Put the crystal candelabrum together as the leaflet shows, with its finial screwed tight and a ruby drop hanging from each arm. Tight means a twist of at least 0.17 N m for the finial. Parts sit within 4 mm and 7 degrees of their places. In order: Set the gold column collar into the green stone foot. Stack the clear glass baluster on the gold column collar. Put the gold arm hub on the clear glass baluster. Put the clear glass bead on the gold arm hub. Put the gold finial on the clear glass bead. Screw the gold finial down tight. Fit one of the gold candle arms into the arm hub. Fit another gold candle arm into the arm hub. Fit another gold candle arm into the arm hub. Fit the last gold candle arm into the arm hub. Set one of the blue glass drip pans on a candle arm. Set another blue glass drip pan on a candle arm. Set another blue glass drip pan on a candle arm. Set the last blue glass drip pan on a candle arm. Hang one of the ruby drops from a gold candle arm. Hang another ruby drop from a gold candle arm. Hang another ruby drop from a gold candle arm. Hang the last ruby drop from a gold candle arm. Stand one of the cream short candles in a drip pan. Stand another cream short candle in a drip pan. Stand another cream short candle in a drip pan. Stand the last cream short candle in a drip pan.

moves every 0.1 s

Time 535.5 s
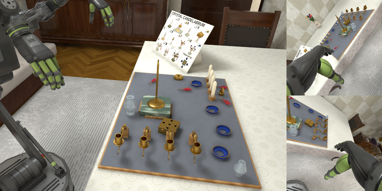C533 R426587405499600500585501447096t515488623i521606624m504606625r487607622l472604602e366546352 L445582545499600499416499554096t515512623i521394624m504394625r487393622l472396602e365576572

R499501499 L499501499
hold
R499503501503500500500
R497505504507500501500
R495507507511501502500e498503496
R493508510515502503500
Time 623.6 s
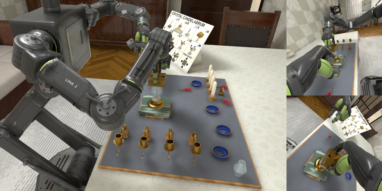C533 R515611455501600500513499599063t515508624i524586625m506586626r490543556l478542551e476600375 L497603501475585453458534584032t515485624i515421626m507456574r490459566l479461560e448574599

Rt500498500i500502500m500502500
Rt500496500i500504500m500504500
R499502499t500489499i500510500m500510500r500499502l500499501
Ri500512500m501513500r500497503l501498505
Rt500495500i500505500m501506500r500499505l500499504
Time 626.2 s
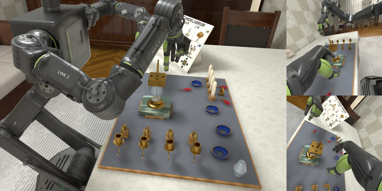C533 R527586432500600500547501588066t515507625i524588626m506588625r490540566l479539559e476583367 L497603501475585453458534584032t515485624i515421626m507456574r490459566l479461560e448574599

R519509468500517500500t500500499i500499500m500499500r500500501l500500501
R520512469500517500500t500505500i500497500m500497500r500501498l500500498
R520514470500517500500t500495499i500503499m500503500r500500501l500500501
R520514471500517499500t500496500i500502500
R519514472500517499500i500502500
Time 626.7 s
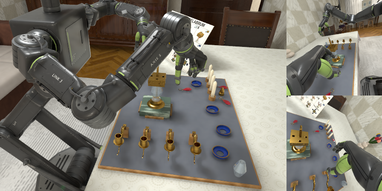C533 R539593416499600500573500569067t515506625i524588625m506588625r490540566l479539559e470585361 L497603501475585453458534584032t515485624i515421626m507456574r490459566l479461560e448574599

R519514473499517500500t500499500m501500500
R520513472499517500500m500499500
R520513472500517499500t500503500i500499500m500498500
R519513472500517499500t500508500i500496500m500496500r500500498l500500498
R518514472500517500500t500502500i500499500m500499500r500500499l501500500
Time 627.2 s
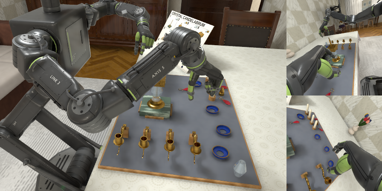C533 R550600401499600500591501542060t515511625i524586625m506585625r490540565l479539559e468587359 L497603501475585453458534584032t515485624i515421626m507456574r490459566l479461560e448574599

R519514472500517500500t500498500m500501500r500500501
R519514472499518499500i500501500r500500501l500500501
R520513473499518499500
R520513473500517499500m500499500
R521513472500517499500m500499500
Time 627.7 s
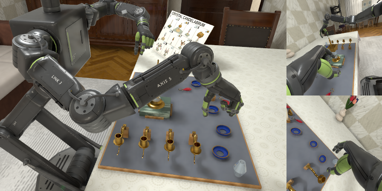C533 R561607386499600500599501511064t515507625i524586625m506586625r490540566l479539560e469588360 L497603501475585453458534584032t515485624i515421626m507456574r490459566l479461560e448574599

R520514472499517500500t500503500i500499500m500498500
R520513472499517500500t500508500i500496500m500497500r500500498l500500498
R519515473500515499500t500502500i500499500m500499500r499500500l501500500
R518518475500513499500t500498500m500501500r500500501l500500501
R516523479499510500500
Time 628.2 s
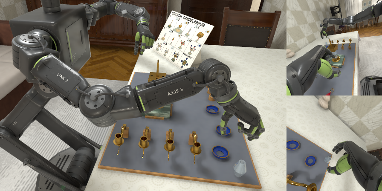C533 R571615371499600500598501483060t515510625i524585625m506585625r490540566l479539560e473587365 L497603501475585453458534584032t515485624i515421626m507456574r490459566l479461560e448574599

R514528483499506499500
R512531488500503499500
R509531491
R506524494
R504516496
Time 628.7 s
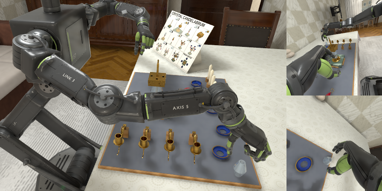C533 R577630366499600501598501479062t515509625i524585625m506585625r490540566l478539560e477590371 L497603501475585453458534584032t515485624i515421626m507456574r490459566l479461560e448574599

R502508497
hold
R499501500
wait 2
R499502499
R499505499
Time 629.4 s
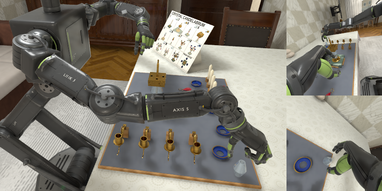C533 R577631365499600500598501479062t515509625i524585625m506585625r490540566l478539560e478591372 L497603501475585453458534584032t515485624i515421626m507456574r490459566l479461560e448574599

R500509499
R500513499
R500517499
R499519499
R499518499
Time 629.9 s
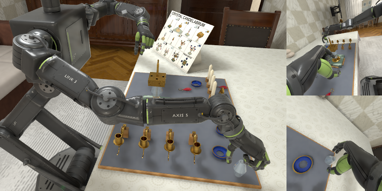C533 R578639365499600500598501479062t515509625i524585625m506585625r490540566l478539560e478593374 L497603501475585453458534584032t515485624i515421626m507456574r490459566l479461560e448574599

R499516499
R499512499
R499508499
hold
hold
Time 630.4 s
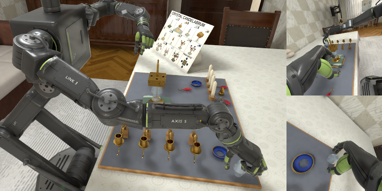C533 R578644364499600500598501479062t515509625i524585625m506585625r490540566l478539560e478595375 L497603501475585453458534584032t515485624i515421626m507456574r490459566l479461560e448574599

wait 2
R500501500t500504500i500495500m500495500
hold
Rt500504500i500495500m500495500
Rt500504500i500495500m500495500
Ri500495500m500495500
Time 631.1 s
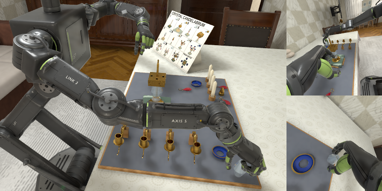C533 R578644365499600500598501479051t515514625i524579626m506579625r490540566l478539560e478595376 L497603501475585453458534584032t515485624i515421626m507456574r490459566l479461560e448574599

Rt500504500i500495500m500495500
Rt500504500i500495500m500495500
Rt500504500i500495500m500495500
Rt500505500i500495500m500495500
Rt500505500i500494500m500495500
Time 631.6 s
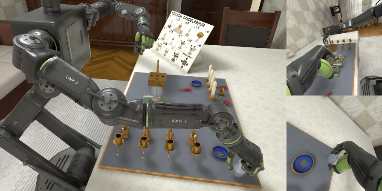C533 R578644365499600500598501479036t515520625i524570626m506571625r490540566l478539560e478595375 L497603501475585453458534584032t515485624i515421626m507456574r490459566l479461560e448574599

Rt500505500i500494500m500495500
Rt500500499i500499500m500495500
Rt500506499i499496499m500498499
Rt501518496i499491498m500494498r500500497l501500498
Rt502528492i498487496m499491496
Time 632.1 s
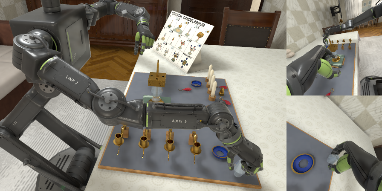C533 R578644365499600500598501479031t515522624i524567626m506567625r490540566l479539559e478595375 L497603501475585453458534584032t515485624i515421626m507456574r490459566l479461560e448574599

Rm499490496r500500497l501500497
Rt503525493i498485496m500489496r500500497
Rt503525493m500488496r500500497l500500497
Ri498484495r500500497
hold
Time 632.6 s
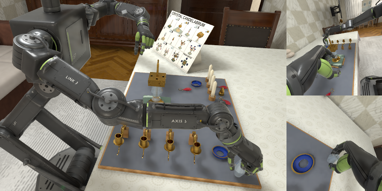C533 R578644365499600500598501479029t514523624i524567626m506566625r490540561l479539555e478595375 L497603501475585453458534584032t515485624i515421626m507456574r490459566l479461560e448574599

Rt503526492r500501497l500501498
hold
R499499500
Rt504527492m500489495r499501498l500501498
hold
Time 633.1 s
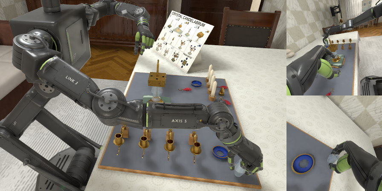C533 R578644365499600500598501479028t515523624i524567626m506566625r490541557l479541553e478595375 L497603501475585453458534584032t515485624i515421626m507456574r490459566l479461560e448574599

Rt504528491m500488495r500501499
Rr500502499
Rm500489496
hold
hold
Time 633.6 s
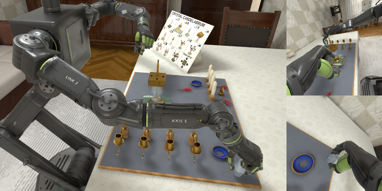C533 R578644365499600500598501479028t515523624i524567626m506566625r490543556l478541551e478595375 L497603501475585453458534584032t515485624i515421626m507456574r490459566l479461560e448574599

hold
R499500500
R499498500
R499496499
R499493499
R499492500
R499491500e501491496
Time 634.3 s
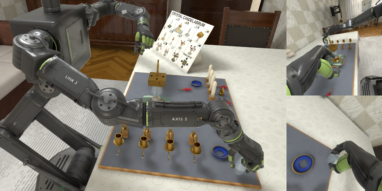C533 R578641365499600500598501479028t515523624i524567626m506566625r490543556l478541551e478594375 L497603501475585453458534584032t515485624i515421626m507456574r490459566l479461560e448574599

R499491500
R499492500
R499495500
R499497500
hold
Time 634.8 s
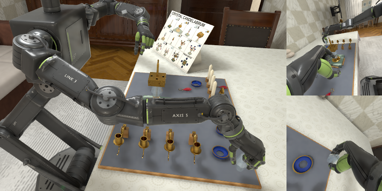C533 R578638365499600500598501479028t515523624i524567626m506566625r490543556l478541551e478592373 L497603501475585453458534584032t515485624i515421626m507456574r490459566l479461560e448574599

hold
hold
R499496500
R498491501
R497483503
R496476505
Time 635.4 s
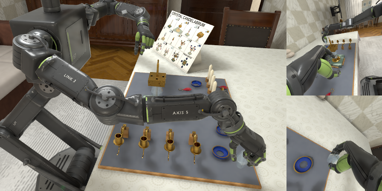C533 R577634365499600500598501479028t515523624i524567626m506566625r490543556l478541551e477591372 L497603501475585453458534584032t515485624i515421626m507456574r490459566l479461560e448574599

R495468507
R493465509500499500500
R490466511500497500500
R488469514500496500500
R486473517500494500500
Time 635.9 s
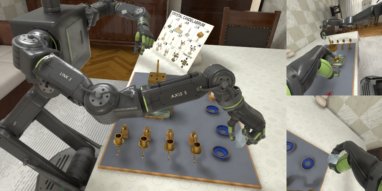C533 R574616371500600500598500482028t515524624i524567626m506566625r490543556l478541551e475587368 L497603501475585453458534584032t515485624i515421626m507456574r490459566l479461560e448574599

R484477521500491501500
R481481523500489501500e494492490
R480482525501488500500
R479484527501487500500
R479484530500487500500
